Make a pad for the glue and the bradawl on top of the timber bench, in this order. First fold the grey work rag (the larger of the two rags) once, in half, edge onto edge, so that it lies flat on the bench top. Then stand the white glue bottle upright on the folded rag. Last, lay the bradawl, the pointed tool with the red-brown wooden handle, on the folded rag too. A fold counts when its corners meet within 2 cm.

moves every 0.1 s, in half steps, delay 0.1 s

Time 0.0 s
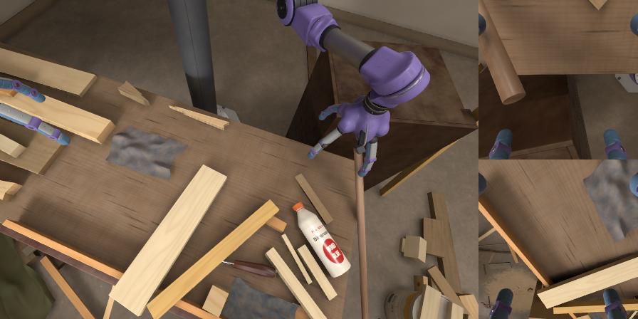C565 R374609317500600500600500490195t500390679i609500679m500609679r391500679 L583649336500600500408500461196t500610679i610500679m500390679r390500679

hold
Ri503500499r497500499
Ri513500494r487500494
Ri523500489r477500489
Ri530500482r470500482
Ri521500487r479500487
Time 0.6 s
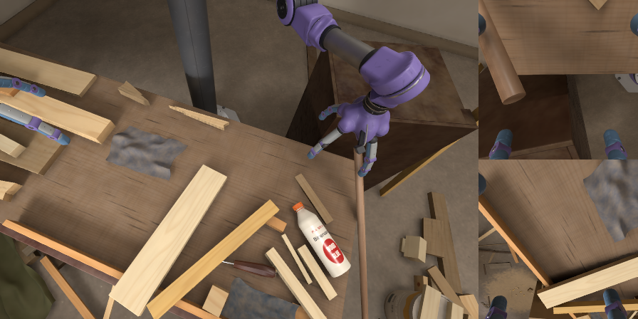C565 R374609317500600500600500490195t500390679i637500665m500609679r363500665 L583649336500600500408500461196t500610679i610500679m500390679r390500679

Ri513500489r487500489
Ri506500495r494500495
hold
Rt500501500m500499500
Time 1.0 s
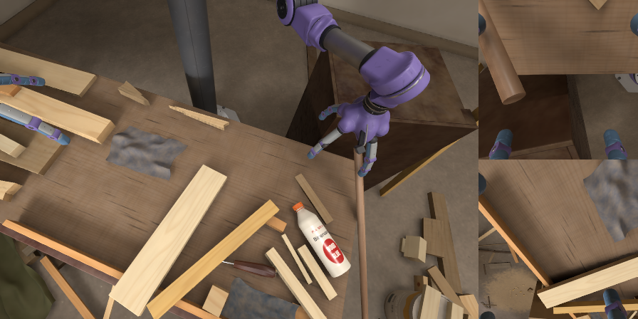C565 R374609317500600500600500490195t500390679i646500657m500609679r354500657 L583649336500600500408500461196t500610679i610500679m500390679r390500679

R516512501499494492500t500512500m500488500
R538530503501486482500t500512500
R558546503498480472500t500510499m500490499
R572552502495478464500t500506500m500490500
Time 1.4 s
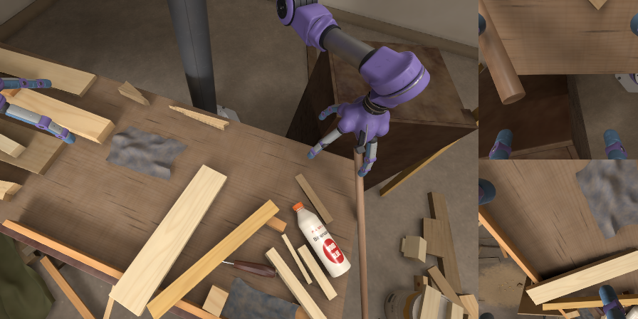C565 R381614317511599500599489499174t500403679i646500657m500597679r354500657 L584649336500600500408500461196t500610679i610500679m500390679r390500679

R578552500492478456500t500505500m500489500
R578550494488482455500t500505500m500488500
R571548484482488455500t500507500m500489500
R562544477478494458500t500508500m500489500
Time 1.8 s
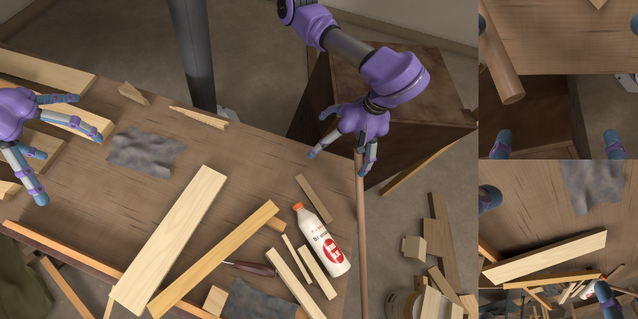C565 R398625316541591496591460515153t500411679i646500658m500583679r354500658 L583649336500600500408500461196t500610679i610500679m500390679r390500679

R550540470475500462500t500508500m500488500
R537540465473508468500t500508500m500488500
R523540464472514474500t500508500m500488500
R515540467472518480500t500508500m500488500
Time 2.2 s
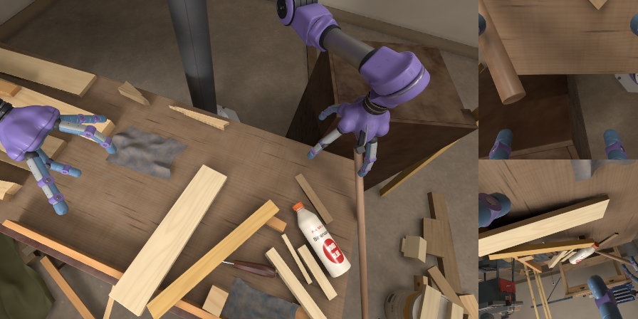C565 R407633309560577479580444521127t500421679i646500658m500568679r354500658 L583649336500600500408500461196t500610679i610500679m500390679r390500679

R512538477477522486500t500508500m500488500
R515536491479524492500t500508500m500488500
R525530508483524493500t500511500m500488500
R538520523485522491500t500512500m500487500
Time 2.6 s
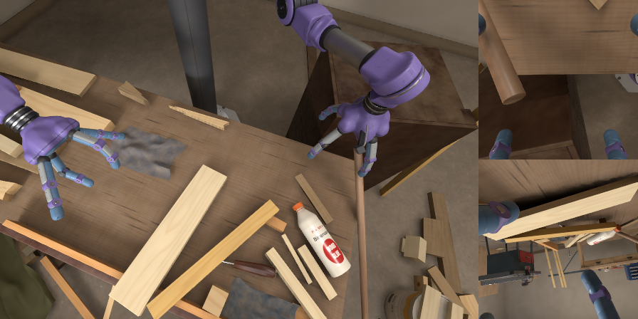C565 R411640307561568459579440517101t500433679i646500658m500554679r354500658 L583649336500600500408500461196t500610679i610500679m500390679r390500679

R543510529489518491500t500512500m500487500
R532504527492514495500t500512500m500487500
R522502526494512497500t500512500m500487500
R518500525496510498500t500512500m500487500
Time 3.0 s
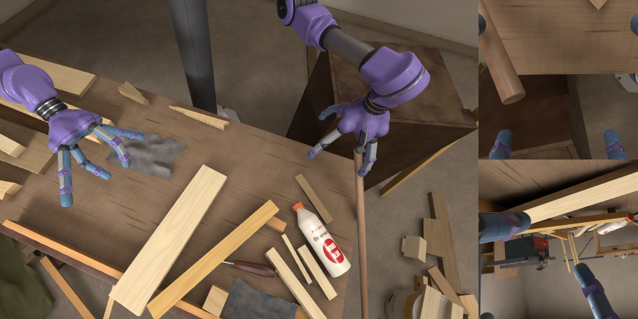C565 R418641312558562448577438512069t500449679i646500658m500538679r354500658 L584649336500600500408500461196t500610679i610500679m500390679r390500679

R514498523498506500500t500513500m500494500
R512498521500504502500t500513500m500494500
R510498521500502504500t500513500
R512498525502502502500t500502499m500495498
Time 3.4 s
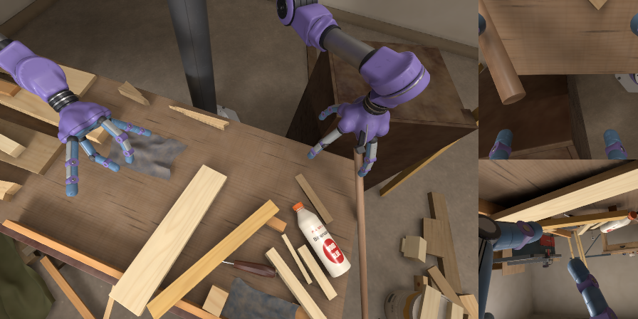C565 R420641317555563445579439509042t500467679i646500658m500529680r354500658 L583649336500600500408500461196t500610679i610500679m500390679r390500679

R517498531506504500500t500508496i497500502m500485493r503500502
R519500541510510497500t500503499i499500500m500497498r501500500
R523500554514518495500t500509497i497500503m500492496r503500503
R519500563515526493500t500512495i494500505m500486493r506500505
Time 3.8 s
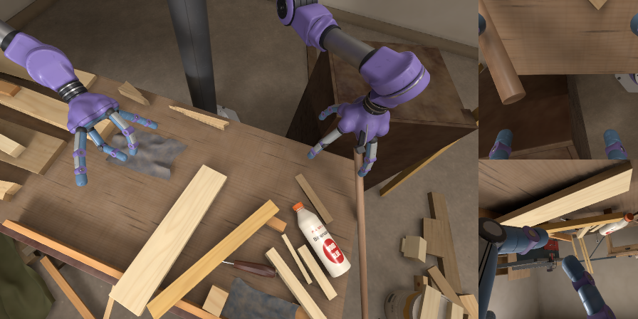C565 R424641325552565445578437499029t500472677i644500659m500521675r356500659 L584649336500600500408500461196t500610679i610500679m500390679r390500679

R511498561517532493500t500513494i492500506m500483491r508500506
R498498550518534497500t500507497i492500506m500491495r508500506
R470508527515534509500t500490506i508500494m500519509r492500494
R442522507516530519500
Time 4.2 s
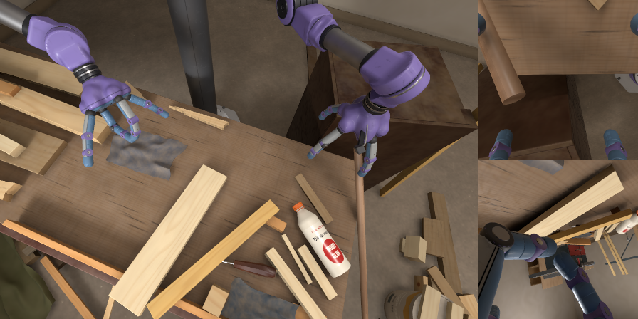C565 R423641335539572442574438473011t500481674i639500664m500511671r361500664 L583649336500600500408500461196t500610679i610500679m500390679r390500679

R425536496518524529500t500491505
R418542499523516534500t500498501
R418544507529510536500t500500501i502500498r498500498
R423542518535504533500
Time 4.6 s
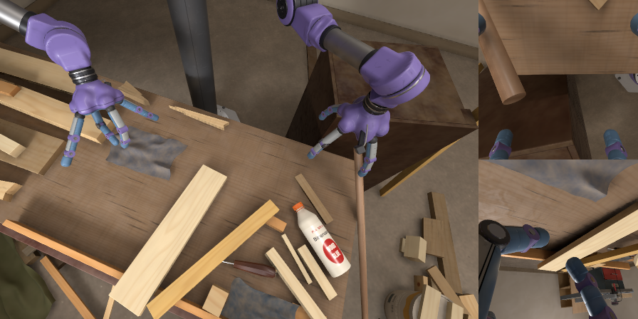C565 R406650336515586451580460456036t500472679i644500659m500528679r356500659 L584649336500600500408500461196t500610679i610500679m500390679r390500679

R436538529539496529500
R449532538542488525500
R464526547544480520500
R476520552545474514500i503500497
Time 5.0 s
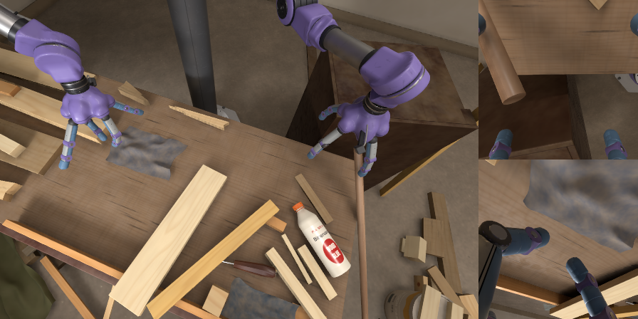C565 R395658345502598478589488455036t500472679i644500660m500528679r356500660 L583649336501600500408500461196t500610679i610500679m500390679r390500679

R490510547539474507500r497500497
R499502536528478502500
R502500520516486501500
hold
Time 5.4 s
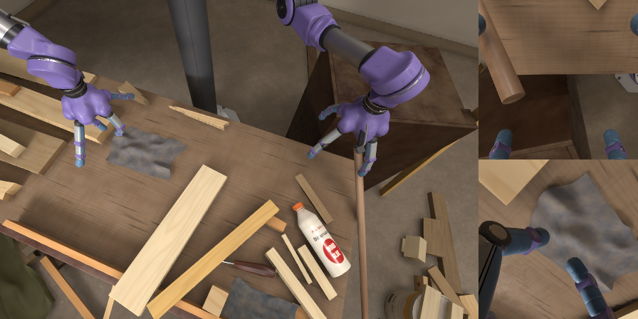C565 R394660354500600499595499469036t500472679i644500660m500528679r356500660 L584649336500600500408500461196t500610679i610500679m500390679r390500679

hold
hold
hold
hold
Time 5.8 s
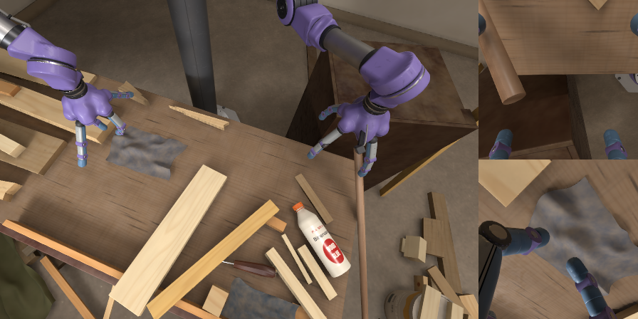C565 R394660354500600500595500469036t500472679i644500660m500528679r356500660 L583649336500600500408500461196t500610679i610500679m500390679r390500679

R486482479495498506500
R472464456489494511500
R465450443487492513500
R463444437485492515500
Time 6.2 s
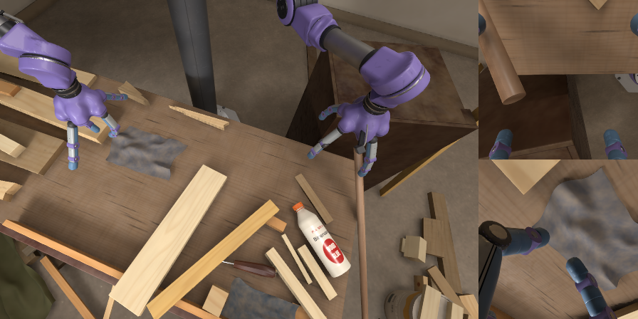C565 R389653346494600494596504472036t500472679i644500660m500528679r356500660 L583649336500600500408500461196t500610679i610500679m500390679r390500679

R460438435484492519500
R459436439482492520500
R463440445483494515500
R472454458487498509500
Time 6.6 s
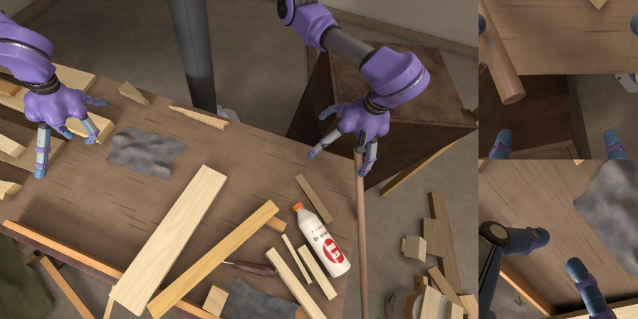C565 R381640333484597482596512476036t500472679i644500660m500528679r356500660 L583649336500600500408500461196t500610679i610500679m500390679r390500679

R499498492496504496500
R526546528504510482500
R540568549512514473500
R546568552513516469500
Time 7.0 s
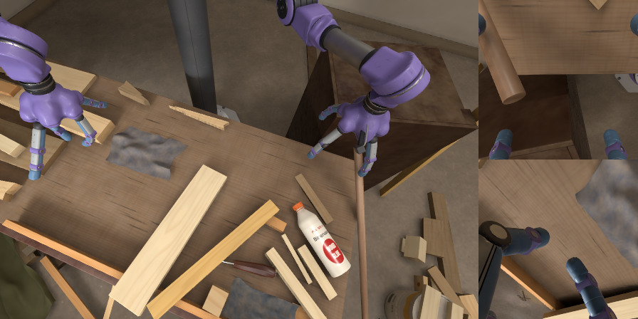C565 R384646337493599485596503471036t500472679i644500660m500528679r356500660 L584649336500600500408500461196t500610679i610500679m500390679r390500679

R550564552513516469500
R555562554511518467500
R557558555513520467500
R553552554513518469500
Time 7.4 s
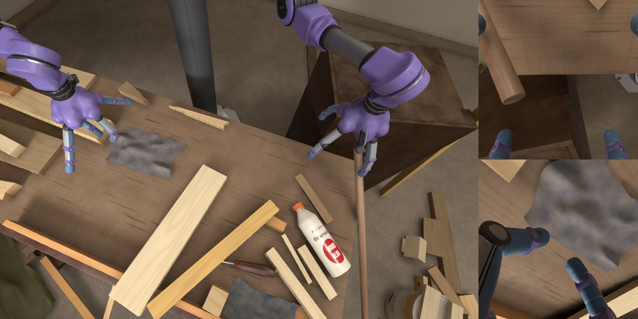C565 R396659349514599494589484458036t500472679i644500660m500528679r356500660 L583649336500600500408500461196t500610679i610500679m500390679r390500679

R530542544511510483500
R502532530508500499500
R483518513503490510500
R470508502501484518500
